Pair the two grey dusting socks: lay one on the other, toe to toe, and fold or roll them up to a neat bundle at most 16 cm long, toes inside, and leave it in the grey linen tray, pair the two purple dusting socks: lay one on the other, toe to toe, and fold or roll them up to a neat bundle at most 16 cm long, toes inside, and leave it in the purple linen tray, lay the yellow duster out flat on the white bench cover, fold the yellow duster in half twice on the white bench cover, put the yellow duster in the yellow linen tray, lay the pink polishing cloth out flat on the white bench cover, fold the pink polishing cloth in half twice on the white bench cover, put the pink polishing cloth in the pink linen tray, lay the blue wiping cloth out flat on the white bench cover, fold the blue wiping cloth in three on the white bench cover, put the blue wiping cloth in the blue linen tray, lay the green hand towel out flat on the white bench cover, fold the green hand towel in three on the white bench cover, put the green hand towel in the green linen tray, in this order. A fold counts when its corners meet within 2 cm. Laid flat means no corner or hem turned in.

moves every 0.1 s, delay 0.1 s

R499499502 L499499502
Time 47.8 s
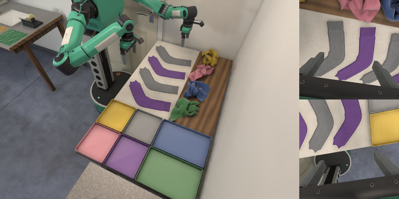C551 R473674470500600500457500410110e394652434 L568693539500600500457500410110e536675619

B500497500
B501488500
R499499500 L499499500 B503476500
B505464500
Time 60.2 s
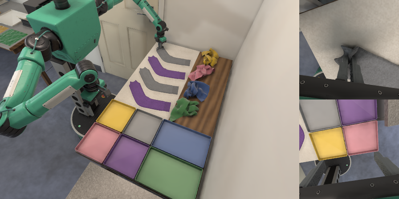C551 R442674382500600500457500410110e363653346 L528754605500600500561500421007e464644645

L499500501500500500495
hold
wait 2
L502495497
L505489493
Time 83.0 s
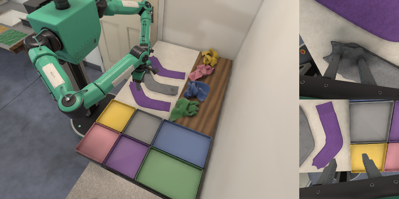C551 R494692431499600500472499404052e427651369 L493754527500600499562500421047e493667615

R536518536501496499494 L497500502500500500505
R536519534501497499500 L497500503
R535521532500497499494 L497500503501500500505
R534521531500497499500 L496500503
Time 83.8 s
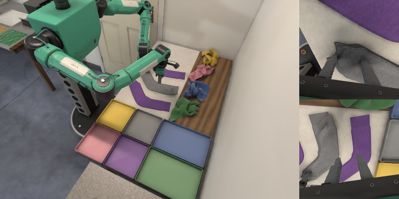C551 R522709457499600500481499402029e448656396 L492754528500600499562499421054e492667616

R527525525500497499494 L498489501
R525526523 L499484500
R522526522500498499494 L500482499
R520526519500497499500 L500483499501500500505
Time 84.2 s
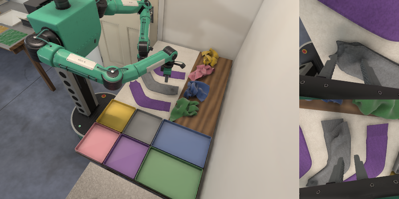C551 R533720468499600500484499401017e455659413 L492750528500600499562499421054e492665617

R519527517500497499494 L499486499
R516526514501498499500 L499492499500500500497
R513525511500498499497
R512524508500498499500
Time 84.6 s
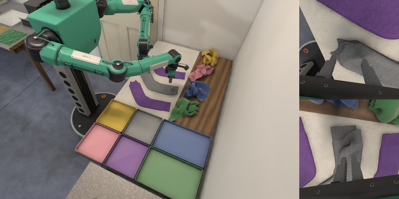C551 R541731475499600500488500401006e459663430 L492745528500600500562500421056e492664617

R510524508500498499494
R506520505
R502513503
hold
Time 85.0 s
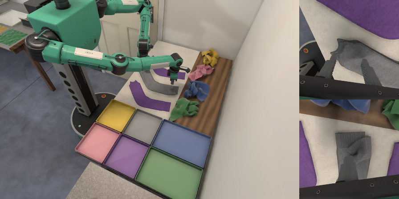C551 R545741478499600500490500400000e459665448 L492745528500600500562500421056e492664617

R498500498500500499500
R497498498
hold
hold
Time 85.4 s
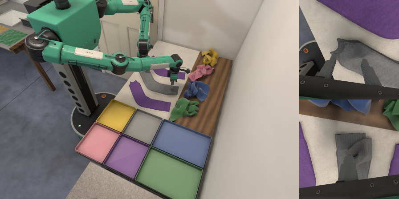C551 R545741478500600500490500400000e459666448 L492745528500600500562500421056e492664617

hold
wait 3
L498499499
hold
hold
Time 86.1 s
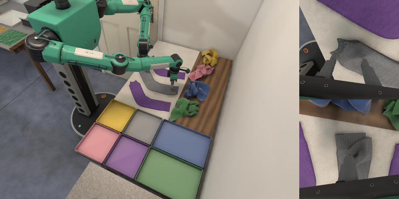C551 R545741478500600500490500400000e459666448 L492745528500600500562500421056e492664617

R499500498500498496500
R500502497501496493500
R501504495501494491500
R502505496501493490500e497504476
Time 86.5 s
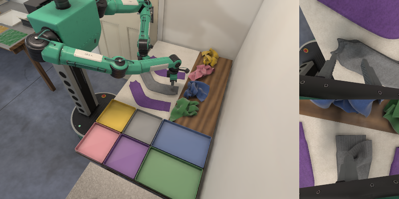C551 R546742478506600501494501400000e458667442 L492745528500600500562500421056e492664617

R502505498501493489500
R501505498501493489500
R501506498501492488500
R502507498502491487500
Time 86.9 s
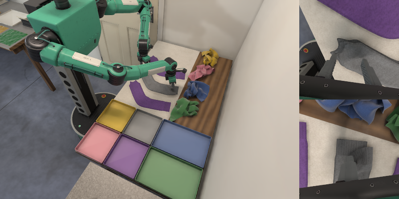C551 R547745477524597503507502400000e456670428 L492745528500600500562500421056e492664617

R502507498502491487500
R501507499501492487500
R501506500501492487500
R501506500501492488500
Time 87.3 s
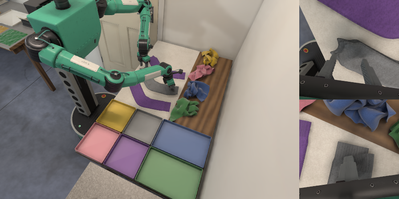C551 R548748476539592508518501402000e454672421 L492745528500600500562500421056e492664617

R501505499501494491500
R500505501501496494500
R499505500
R498505500
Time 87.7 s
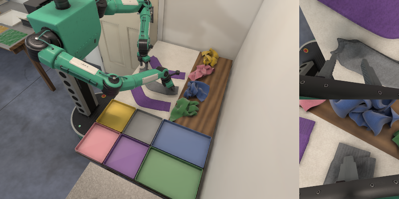C551 R549751476548587513525500403000e451675416 L492745528500600500562500421056e492664617

hold
hold
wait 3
R498498499
R497498499
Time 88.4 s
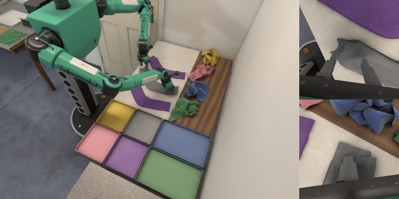C551 R549752476548587513525500403000e451676416 L492745528500600500562500421056e492664617

hold
hold
hold
R501498500
R504498500
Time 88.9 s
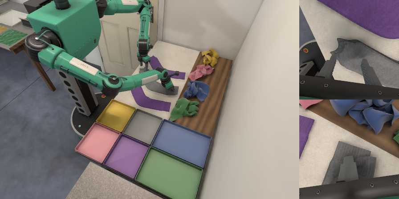C551 R549752476548587513525500403000e451676416 L492745528500600500562500421056e492664617

R506498501
R507499501500500499500
R508499501
R509499500
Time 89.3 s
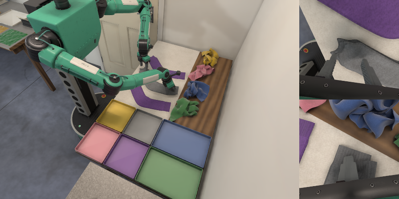C551 R551752477549586513526500403000e452676418 L492745528500600500562500421056e492664617

R510498501
R510499501
R509498502
R508499501500500500500
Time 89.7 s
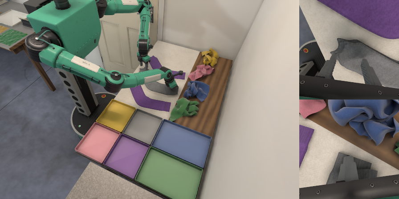C551 R557752477549586513526500403000e453675425 L492745528500600500562500421056e492664617

R507498501
R504497500
R500490499
R496482497
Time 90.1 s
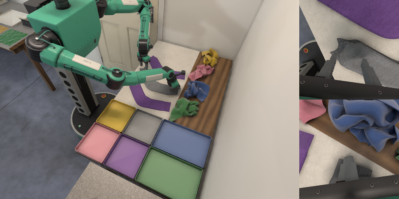C551 R559752478549586513526500403000e454675428 L492745528500600500562500421056e492664617

R489477495
R482478493
R480482493
R482486494
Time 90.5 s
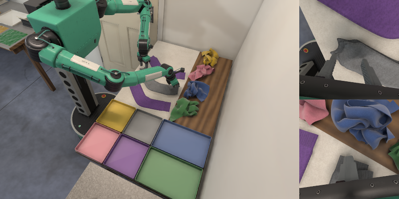C551 R555743476549586513526500403000e453670416 L492745528500600500562500421056e492664617

R489492496
hold
R498499500
hold
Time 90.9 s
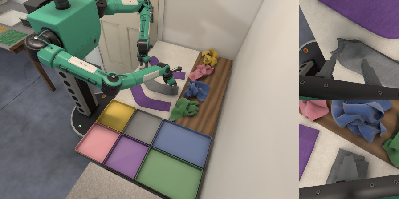C551 R551741474549586513526500403000e452669413 L492745528500600500562500421056e492664617

R498500500
R499504500
R499508501
R498513503
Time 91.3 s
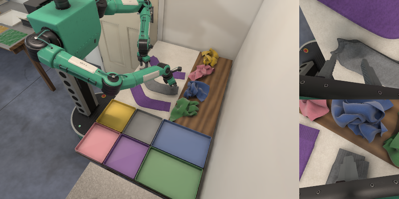C551 R551741475549586513526500403000e452670413 L492745528500600500562500421056e492664617

R497516504
R497518503
R498517502
R498514501500500500500
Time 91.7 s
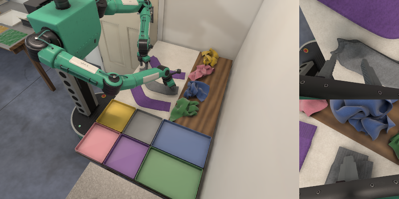C551 R551749476549586513526500403000e452674417 L492745528500600500562500421056e492664617

R497511500
R498505499
hold
hold
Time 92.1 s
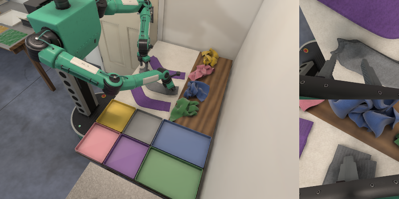C551 R551753476549586513526500403000e452676418 L492745528500600500562500421056e492664617

hold
R501501500
R504501500
R506500501
R508500501
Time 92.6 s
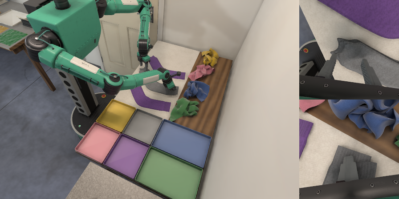C551 R552753476549586513526500403000e452676420 L492745528500600500562500421056e492664617

R509500501
R510500501
R510500502
R509501502
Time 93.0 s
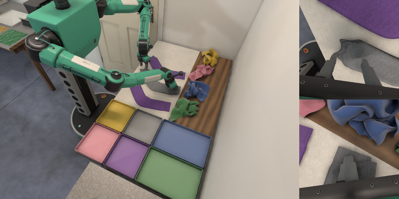C551 R557753477548587513526500403000e453676426 L492745528500600500562500421056e492664617

R507501502
R505500500
R503500500
hold
